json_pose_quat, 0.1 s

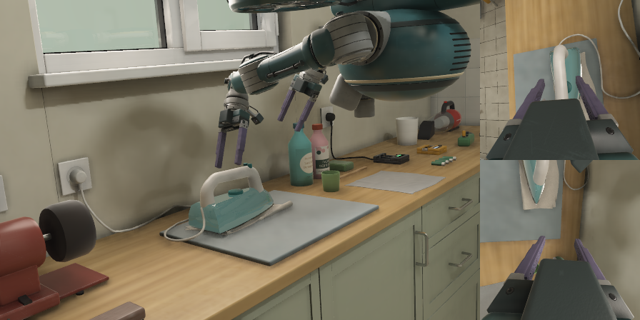R 395 -78 244, 41 22 -89, 91 -5 41, 60. L 394 196 177, -17 48 -86, 98 0 -20, 64. Camera -542 1127 433, 68 -71 -19, -73 -68 -8
{"right": {"position": [0.395, -0.078, 0.244], "rotation": [0.067, 0.686, 0.688, 0.230], "gripper": 0.060}, "left": {"position": [0.394, 0.196, 0.177], "rotation": [0.240, -0.698, -0.666, -0.105], "gripper": 0.064}}

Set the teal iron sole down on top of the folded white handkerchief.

{"right": {"position": [0.394, -0.077, 0.244], "rotation": [0.067, 0.686, 0.688, 0.229]}, "left": {"position": [0.395, 0.222, 0.217], "rotation": [0.242, -0.697, -0.666, -0.105]}}
